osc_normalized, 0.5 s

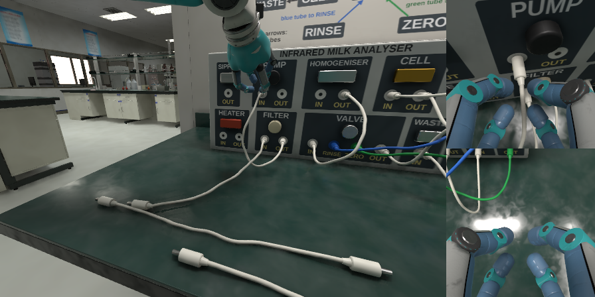R 449 -368 228, 57 0 -82, -57 -71 -40, 22, tips 0 -18 123, 18 0 123, 0 18 123, -18 0 123. L 624 102 200, 77 -11 -63, 33 -77 55, 22, tips 0 17 123, 18 0 123, 0 -18 123, -18 0 123. Base. Head 19 19. Camera 166 30 196, 89 31 -33, 32 -95 0

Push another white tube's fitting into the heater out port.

[0.000, 0.000, 0.000, 0.000, 0.000, 0.000, 0.64, 0.000, 0.000, 0.000, 0.000, 0.000, 0.000, 0.000, 0.000, 0.000, 0.000, 0.000, 0.000, -0.158, 0.031, 0.043, -0.008, 0.024, 0.186, 0.65, 0.000, 0.000, 0.000, 0.000, 0.000, 0.000, 0.000, 0.000, 0.000, 0.000, 0.000, 0.000, 0.000, 0.000, 0.000, 0.000, 0.000]
